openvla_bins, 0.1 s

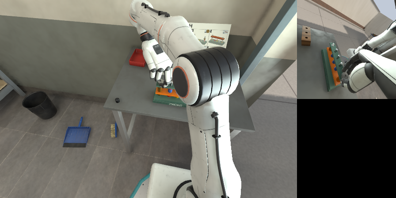R 61 -93 674, 0 63 78, 55 65 -52, 22, tips 21 44 176, 34 86 178, 8 88 178, -14 61 79, -31 60 72. Base. Camera 597, 0 -63 -78

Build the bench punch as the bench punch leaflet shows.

128 128 128 128 128 128 45 128 128 128 128 128 128 128 129 128 128 128 128 128 128 128 128 128 128
